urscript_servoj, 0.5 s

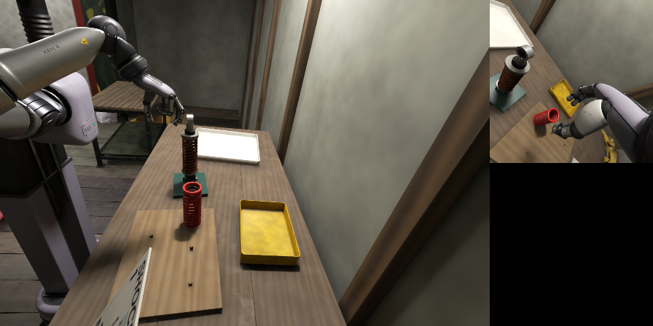R joints 142 71 76 120 -83 -85 42, 420 -194 319, 0 -1 -100, 99 13 0, 47, tips 13 9 105, 20 69 105, 5 70 105, -8 34 56. Torso joints 754. Base. Camera 572 -757 539, 10 86 -50, 99 -5 12
servoj([2.4802, 1.2429, 1.3216, 2.0957, -1.4453, -1.4822, 0.7325])
rq_move(105)
set_thumb([0.013, 0.009, 0.105])
set_index([0.020, 0.069, 0.105])
set_middle([0.005, 0.070, 0.105])
set_ring([-0.008, 0.034, 0.056])
set_torso([0.754])
set_base([0.000, 0.000, 0.0000])

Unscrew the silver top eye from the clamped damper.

servoj([2.3765, 0.7966, 1.3330, 1.9629, -1.4656, -1.3228, 0.9939])
rq_move(104)
set_index([0.020, 0.070, 0.105])
set_middle([0.006, 0.070, 0.105])
set_ring([-0.008, 0.034, 0.055])
set_torso([0.755])
set_base([0.000, 0.000, 0.0001])
